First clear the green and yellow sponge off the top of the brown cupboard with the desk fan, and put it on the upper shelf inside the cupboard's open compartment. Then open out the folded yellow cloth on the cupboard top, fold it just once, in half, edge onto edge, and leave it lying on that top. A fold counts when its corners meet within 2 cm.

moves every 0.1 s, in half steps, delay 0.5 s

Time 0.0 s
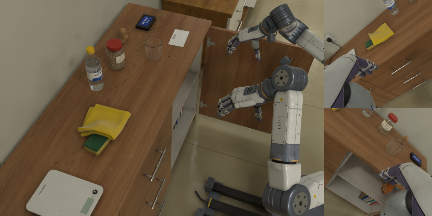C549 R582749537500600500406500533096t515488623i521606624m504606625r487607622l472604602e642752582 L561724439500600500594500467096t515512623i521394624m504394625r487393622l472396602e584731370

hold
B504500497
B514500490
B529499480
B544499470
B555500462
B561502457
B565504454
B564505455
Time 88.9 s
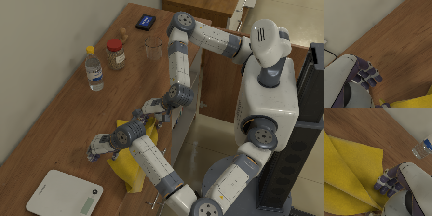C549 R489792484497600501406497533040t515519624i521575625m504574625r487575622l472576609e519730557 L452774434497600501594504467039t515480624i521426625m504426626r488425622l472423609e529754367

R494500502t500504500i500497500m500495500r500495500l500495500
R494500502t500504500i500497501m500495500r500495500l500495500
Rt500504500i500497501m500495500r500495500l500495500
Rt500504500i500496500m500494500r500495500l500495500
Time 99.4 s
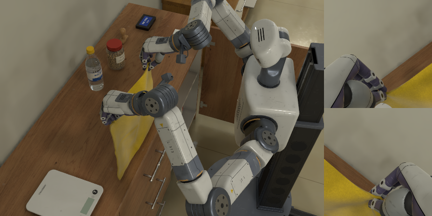C549 R488719488470595508408469525000t517540625i523552626m508549627r487547622l472549609e543696558 L465713428472595513586531460000t515459625i521450625m505455624r488453622l473451609e532737368

R474528509 L474528509
R454546517 L454548517500500497500
R441556523499500496500 L441556523499500496500
R434562527 L434562527498500494500
R431564526498500494500e471536519 L432562528e476510518
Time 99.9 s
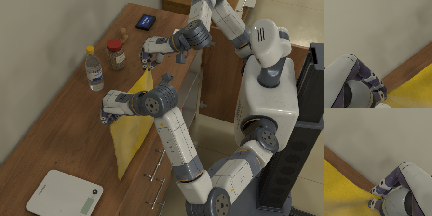C549 R488719488470595508408469525000t517540625i523552626m508549627r487547622l472549609e542696558 L465713428472595513586531460000t515459625i521450625m505455624r488453622l473451609e532737368

R431562526498500494500 L432562525498500494500
R432562525498500494500 L432562525498500494500
R434562527498500494500 L432562525498500494500
R432564528499500493500 L431566526496498495500
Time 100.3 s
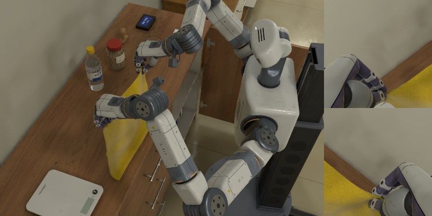C549 R479728491472596508408471525000t517540625i523552626m508549627r487547622l472549609e537702562 L456722431474596512587529460000t515459625i521450625m505455624r488453622l473451609e528740370

R432564528498502491500 L434564527496498493500
R434564524498502491500e474540500 L435564525496498493500
R435566522496502493500e477538498 L437566524495498491500
R438566523496502493500 L437568524495498491500
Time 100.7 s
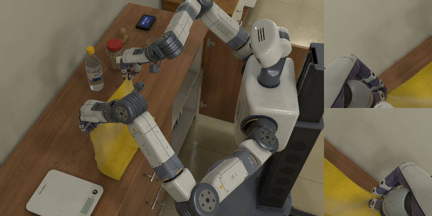C549 R466740496476597506407475525000t517540625i523552626m508549627r487547622l472549609e532709564 L443734436478597511588525459000t515459625i521450625m505455624r488453622l473451609e522742375

R440568524497504490500 L438568526495498491500
R441564523497504490500 L441564523496498493500
R450554518498504491500 L451552520496498495500e474504540
R463538512 L465538514496498495500
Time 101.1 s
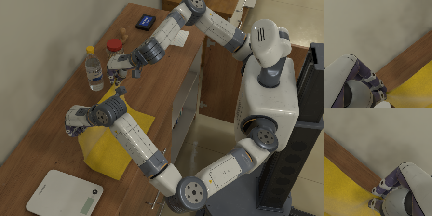C549 R453752501482598506405481526000t517540625i523552626m508549627r487547622l472549609e526717564 L430747441483598508589519459000t515459625i521450625m505455624r488453622l473451609e515745382

R481520508 L482518507
R495506504500500500500 L494506502
hold
hold
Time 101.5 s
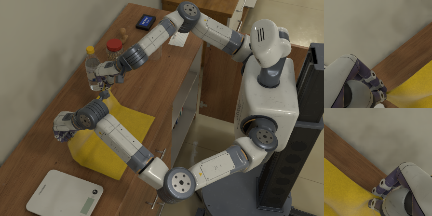C549 R441766505489599504405489529000t517540625i523552626m508549627r487547622l472549609e522726562 L418761446489599505591512460000t515459625i521450625m505455624r488453622l473451609e508747391

R500500500
hold
hold
hold
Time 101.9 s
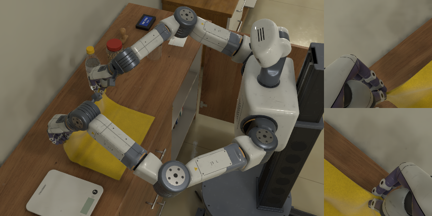C549 R438769506490599503405489529000t517540625i523552626m508549627r487547622l472549609e521728562 L416763447490599504591510460000t515459625i521450625m505455624r488453622l473451609e507747394

hold
hold
hold
R516498494499500498500 L519502492502504499500
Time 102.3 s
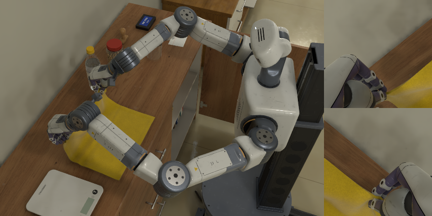C549 R438769506490599504405489529000t517540625i523552626m508549627r487547622l472549609e521728562 L416763447490599504591510460000t515459625i521450625m505455624r488453622l473451609e507747394

R535498489 L540502482500508497500
R560496481499502496500e512482514 L567504471499512496500
R575496477498502494500e514476514 L580504465496516495500
R582502473496502493500 L587514461496518493500
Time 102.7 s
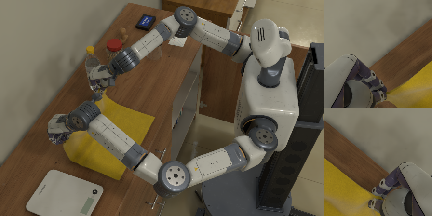C549 R438769506490599504405489529000t517540625i523552626m508549627r487547622l472549609e521728562 L416763447490599504591510460000t515459625i521450625m505455624r488453622l473451609e507747394

R584514472496502493500 L589524463496518493500
R579526470498504491500 L584538464496518493500
R575538471499504493500 L581548463496520493500
R572546471499504493500e498502494 L577556464496520493500e559520443
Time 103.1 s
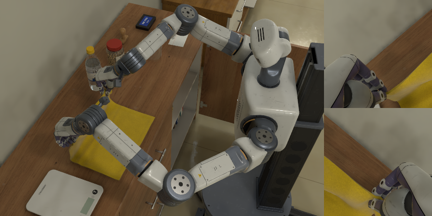C549 R448768503492600503405492530000t517540625i523552626m508549627r487547622l472549609e523725564 L426764442492600504588508454000t515459625i521450625m505455624r488453622l473451609e512749384

R568548472499504493500 L571558467498518494500
R556546477 L561554473499514496500
R544544481499502496500 L547550479499512496500
R531544487 L534548485499510498500
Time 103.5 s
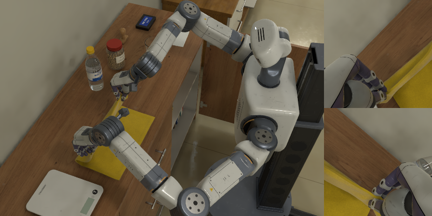C549 R466774497496600501405496532000t517540625i523552626m508549627r487547622l472549609e523724566 L445771434497600501582503442000t515459625i521450625m505455624r488453622l473451609e523754372

R525544490 L528548487499508498500
R521540491 L524544488500506500500
R518532493 L519538492
R512522495 L512526495500504500500
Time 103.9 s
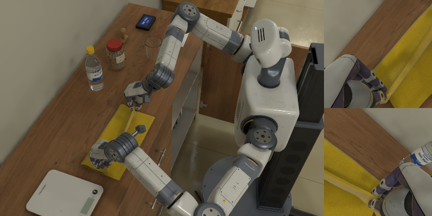C549 R475781493499600500406499534000t517540625i523552626m508549627r487547622l472549609e523725565 L455780430499600500576501436000t515459625i521450625m505455624r488453622l473451609e533757363

hold
hold
hold
L491500510496500495500m500501500
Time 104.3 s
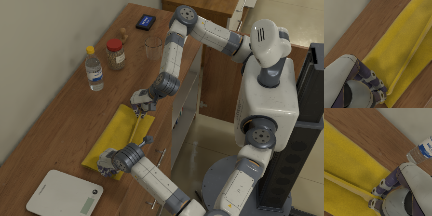C549 R480790491500600500406500534000t517540625i523552626m508549627r487547622l472549609e521728564 L460790427500600500573500432000t515459625i521450625m505455624r488453622l473451609e538760360

L483498520492500491500t500495498i500501500m499495501r499495500l498495501
L479498522486500483500t500507499i500489501m499487502r499489500l498489501
L486500514481500480500t500515500i500483501m500483501r500481500l499483500
L491502508481500480500t500516500i500481500m500482501r500486500l501483500
L495504504482500481500i500489499m500488499r501491499l501490499
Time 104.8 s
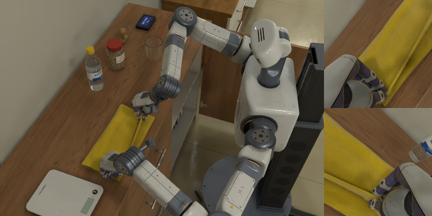C549 R480790491500600500406500534000t517540625i523552626m508549627r487547622l472549609e521729563 L460790427500600500573500431000t515459625i521450625m505455624r488453622l473451609e538760360

L497504503488500489500t500505500i500496499r500494500l501494499
L498506501493500495500t500501500r500496500
hold
L502504499m500499501
